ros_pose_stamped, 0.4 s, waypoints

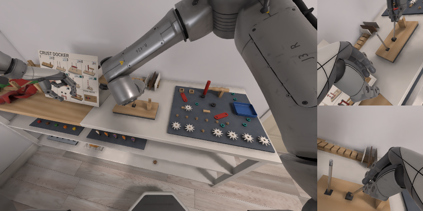R 577 129 144, 30 22 -93, 91 -36 21, 0, tips 17 43 134, 26 57 136, 7 56 135, -11 45 64. L 511 407 203, 0 0 -100, -78 62 0, 30, tips 15 -28 135, 26 -74 136, 7 -74 135, -11 -44 71. Base. Head 0 46. Camera 135 4 529, 70 0 -72, 0 -100 0
right_pose: {position: {x: 0.5774, y: 0.1291, z: 0.1440}, orientation: {x: -0.803, y: -0.565, z: -0.190, w: 0.002}}
right_gripper: {position: 0.0000}
right_thumb: {thumb_x: 0.0173, thumb_y: 0.0431, thumb_z: 0.1339}
right_index: {index_x: 0.0255, index_y: 0.0573, index_z: 0.1355}
right_middle: {middle_x: 0.0070, middle_y: 0.0558, middle_z: 0.1351}
right_ring: {ring_x: -0.0109, ring_y: 0.0446, ring_z: 0.0644}
left_pose: {position: {x: 0.5105, y: 0.4065, z: 0.2033}, orientation: {x: 0.434, y: -0.901, z: 0.002, w: 0.000}}
left_gripper: {position: 0.0299}
left_thumb: {thumb_x: 0.0147, thumb_y: -0.0276, thumb_z: 0.1347}
left_index: {index_x: 0.0255, index_y: -0.0737, index_z: 0.1359}
left_middle: {middle_x: 0.0067, middle_y: -0.0735, middle_z: 0.1354}
left_ring: {ring_x: -0.0109, ring_y: -0.0437, ring_z: 0.0710}
base: {forward: 0.0000, left: 0.0000, turn_left: 0.000}
head: {pan: 0.002, tilt: 0.797}

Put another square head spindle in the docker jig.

right_pose: {position: {x: 0.5836, y: 0.1340, z: 0.1473}, orientation: {x: -0.809, y: -0.566, z: -0.158, w: 0.003}}
right_thumb: {thumb_x: 0.0172, thumb_y: 0.0477, thumb_z: 0.1322}
right_index: {index_x: 0.0255, index_y: 0.0551, index_z: 0.1351}
right_middle: {middle_x: 0.0068, middle_y: 0.0532, middle_z: 0.1340}
right_ring: {ring_x: -0.0109, ring_y: 0.0447, ring_z: 0.0643}
left_pose: {position: {x: 0.5105, y: 0.4065, z: 0.2034}, orientation: {x: 0.434, y: -0.901, z: 0.002, w: 0.000}}
left_gripper: {position: 0.0298}
left_thumb: {thumb_x: 0.0149, thumb_y: -0.0276, thumb_z: 0.1347}
left_ring: {ring_x: -0.0109, ring_y: -0.0438, ring_z: 0.0710}
base: {forward: 0.0001, left: 0.0002, turn_left: 0.000}
head: {pan: 0.003, tilt: 0.797}
